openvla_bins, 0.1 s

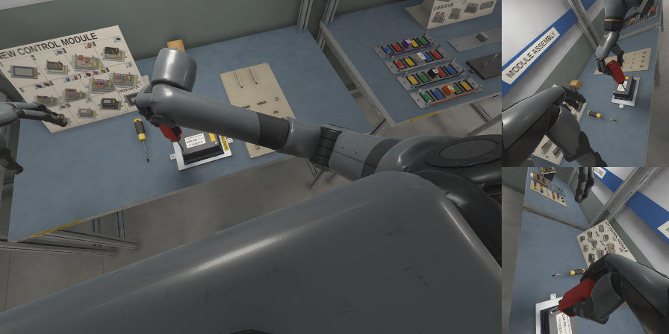R -243 -129 608, 1 38 92, -91 -39 17, 36, tips 16 20 123, 26 71 125, 6 72 124, -15 69 121. L -460 -51 477, 0 40 92, -34 86 -38, 96, tips 17 16 120, 29 -109 121, 6 -110 123, -18 -110 119. Base. Head -20 66. Camera 1637, 0 -41 -91

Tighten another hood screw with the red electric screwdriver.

128 128 128 128 128 128 55 128 128 128 128 128 128 128 128 128 128 128 128 128 128 128 128 128 128 255 128 128 128 128 128 128 128 128 128 128 128 128 128 128 128 128 128
